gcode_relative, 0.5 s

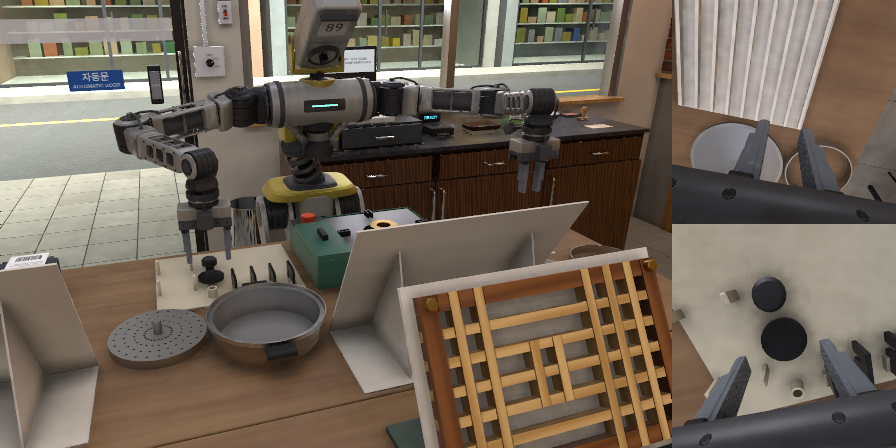R 418 -368 62, 0 0 -100, 9 100 0, 72. L 474 416 154, 1 0 -100, 1 100 0, 30. Base. Camera 1559 -443 564, -89 29 -36, 31 95 -1

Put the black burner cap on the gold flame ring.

T1 G91 G1 X0.0 Y-0.4 Z-8.3
